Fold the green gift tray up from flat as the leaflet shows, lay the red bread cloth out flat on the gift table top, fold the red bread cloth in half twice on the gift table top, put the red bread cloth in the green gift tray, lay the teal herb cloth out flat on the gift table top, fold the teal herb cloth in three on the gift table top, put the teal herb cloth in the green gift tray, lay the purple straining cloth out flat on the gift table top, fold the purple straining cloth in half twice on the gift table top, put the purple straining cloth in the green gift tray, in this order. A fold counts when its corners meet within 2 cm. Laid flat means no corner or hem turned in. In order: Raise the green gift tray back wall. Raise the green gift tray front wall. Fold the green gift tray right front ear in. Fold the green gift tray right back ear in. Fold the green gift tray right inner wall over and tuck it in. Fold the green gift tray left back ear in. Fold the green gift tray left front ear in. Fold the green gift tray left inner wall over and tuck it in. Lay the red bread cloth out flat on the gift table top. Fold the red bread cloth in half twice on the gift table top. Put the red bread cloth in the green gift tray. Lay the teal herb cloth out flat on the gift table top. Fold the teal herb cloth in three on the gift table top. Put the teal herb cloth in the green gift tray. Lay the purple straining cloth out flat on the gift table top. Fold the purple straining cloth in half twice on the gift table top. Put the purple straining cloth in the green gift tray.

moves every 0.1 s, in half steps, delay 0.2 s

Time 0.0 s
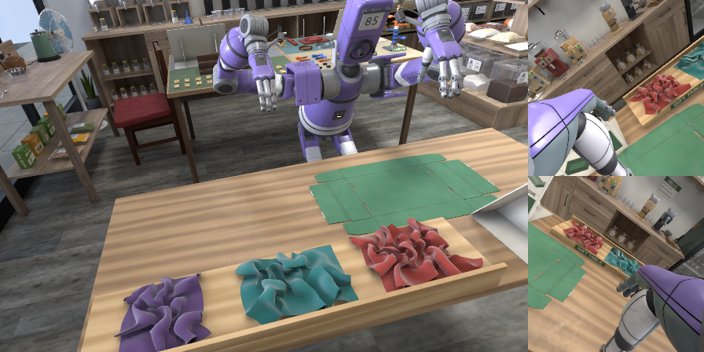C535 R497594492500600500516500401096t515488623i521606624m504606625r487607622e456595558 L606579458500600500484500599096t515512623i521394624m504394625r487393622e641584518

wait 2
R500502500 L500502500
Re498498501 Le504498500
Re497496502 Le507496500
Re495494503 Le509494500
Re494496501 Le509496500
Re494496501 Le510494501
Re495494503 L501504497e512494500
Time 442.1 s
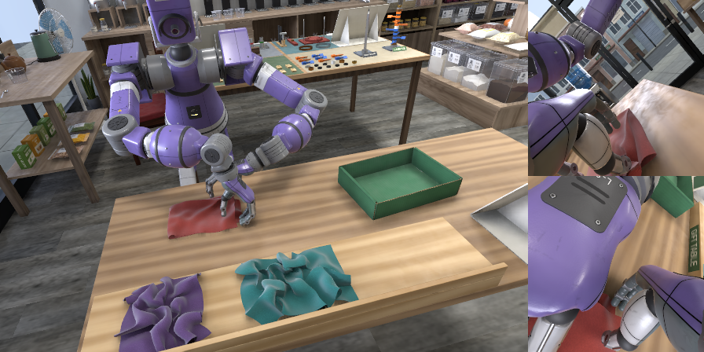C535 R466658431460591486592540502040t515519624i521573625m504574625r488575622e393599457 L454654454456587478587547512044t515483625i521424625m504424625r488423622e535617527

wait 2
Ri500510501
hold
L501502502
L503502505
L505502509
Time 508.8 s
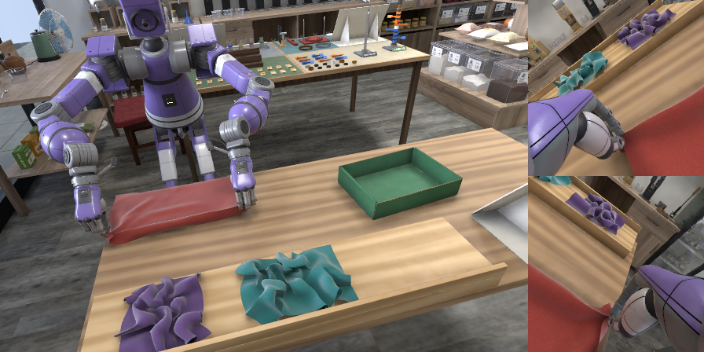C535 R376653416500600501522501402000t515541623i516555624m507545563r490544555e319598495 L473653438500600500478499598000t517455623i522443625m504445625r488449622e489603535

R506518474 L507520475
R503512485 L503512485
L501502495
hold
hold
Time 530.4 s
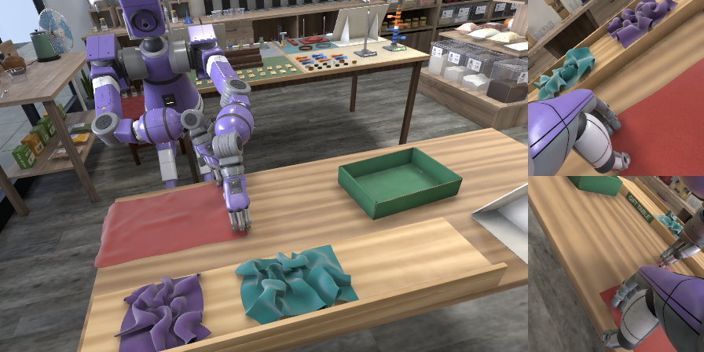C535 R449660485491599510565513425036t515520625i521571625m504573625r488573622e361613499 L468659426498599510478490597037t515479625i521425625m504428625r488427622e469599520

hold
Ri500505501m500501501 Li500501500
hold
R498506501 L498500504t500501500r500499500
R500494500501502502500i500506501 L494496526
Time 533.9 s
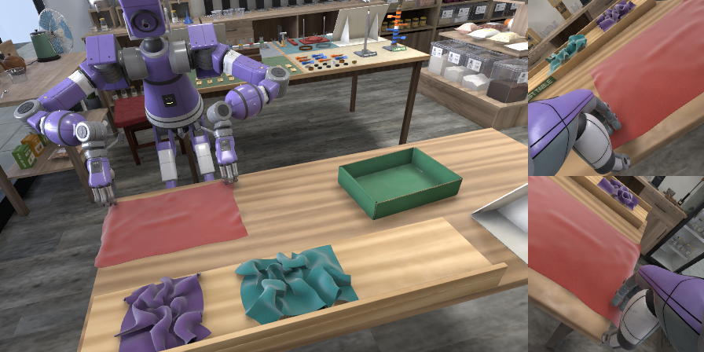C535 R363657462498600509522509403039t515520625i521574625m504574625r488575622e290603515 L456658484498600508477491597039t515480625i521426626m504426625r488425622e505602558

R496508516490500499500 L496508514491500496500
R494506522490500499500i500501500 L497510518488500495500
R495506524489500497500 L497510518485500497500
R494510522481500495500 L496512521479500496500
R494512522474500494500i500499500 L494512522474500494500
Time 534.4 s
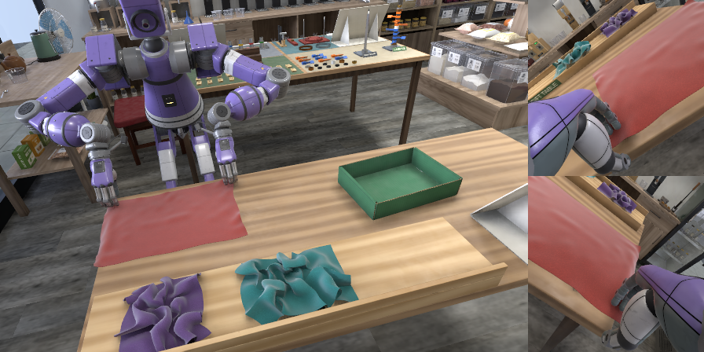C535 R362660465499600503522503403040t515520625i521574625m504574625r488575622e288605518 L455660486500600500477500597040t515480625i521425625m504426625r488425622e506604561

R494512522468500493500 L494514522471500494500i500502500
R494514522468500493500 L496514521471500494500
R494514522468500493500m501500501e485508530 L496514521471500494500i500501500
R494512522470500492500 L496514521471500494500
R497512523470500492500i500498501 L496514521471500494500
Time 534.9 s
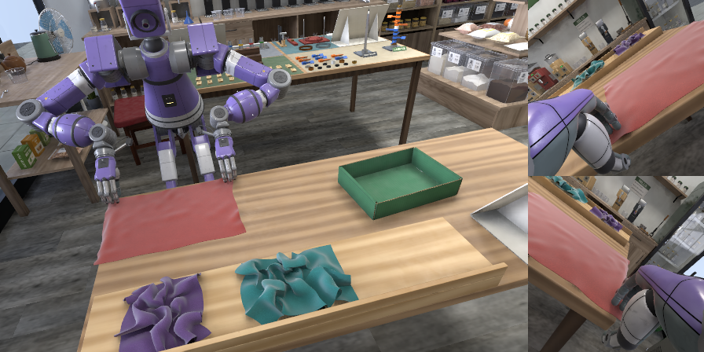C535 R361662470505597475522475406040t515520625i521575625m504575625r488575622e282607526 L454662491506596473478527594040t515480625i521426626m504424625r488425622e507609570

R496514521469500495500 L495514519471500494500i500499500m500503500e494520522
R497514518468500493500i500498500m500498500 L496514516470500492500
R496514516468500493500m500498499 L496514516470500492500
R496514516470500492500m499497499 L496514516471500494500
R497512515471500494500i500498499 L497512515472500495500i500501500m501504499
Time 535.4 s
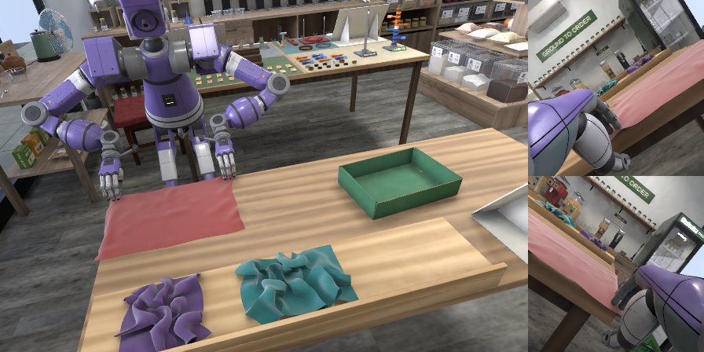C535 R360664474511585448519447418041t515520625i521575626m505576626r488575622e280611534 L453664495512584447481554582041t515480625i521425626m504424626r488425622e506614577

R500508512482500497500 L497510511482500497500
hold
R500504500499500498500i500498500 Lm500504499
Li500502499
hold
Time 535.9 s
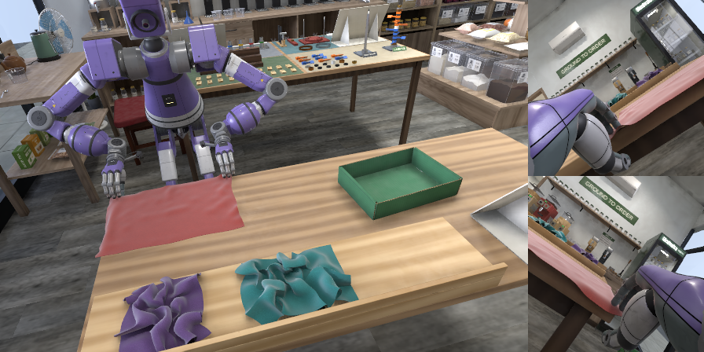C535 R360665476515574435517433428039t515520625i521574625m504574625r488575622e280616538 L453666497514574434483567572040t515480625i521425626m505425625r488425622e503619580

Rm501499500
Ri500499500
Li499501500
Lm499504499
hold
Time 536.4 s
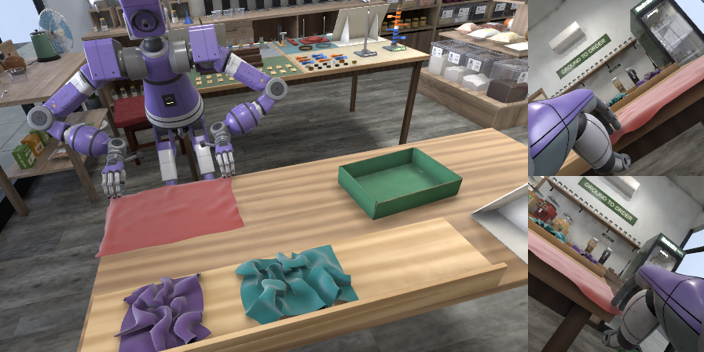C535 R360666476515574434517433428039t515520625i521574625m504574625r488575622e280616538 L453666497514574434483567572039t515480625i521426625m504425625r488425622e503619580

hold
Li500500501
Li501500501
R499502498t500503500i500497500m500497500r500497500 L502502499t500497500i501502501m501502500r500503500
R499500498t501504500i500498500m500499500r500494500 L502500496i500502499m501501500r500506500
R500498496t501509498i500495499m500497499r500494500 L502498496t500492499i500505499m501502500r500506500
R500496493t500504500i500495500m500495500 L501496495t500496500i500506500m500504500
R500494493t500504500i500495500r500495500 L501496495t500496500i500504500m500505500r500505500
R501494495i500496500m500496500 L501496495t500497500i500505500m500504500
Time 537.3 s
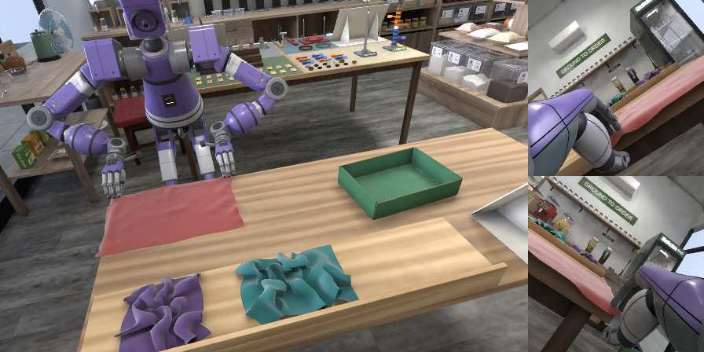C535 R360665475515574435517433428031t515526624i521571625m504572625r488569622e280616538 L453665496514574435483567572032t515475624i521428625m504427625r488431622e503619580

R501494495t500503500i500495500m500495500r500495500 L501494495t500496500i500506500m500506500r500505500
R501494495t500504500i500495500m500495500r500495500 L500494493t500496500i500505500r500505500
R501494495t500504500i500496500m500493500r500495500 L501494495t500496500i500505500m500506500r500505500
R500494496t500504500i500495500r500495500 L501494495t500496500i500505500m500505500r500505500
R501492497501500502500t500504500i500495500m500495500r500495500 L500492496t500496500i500505500m500505500r500506500
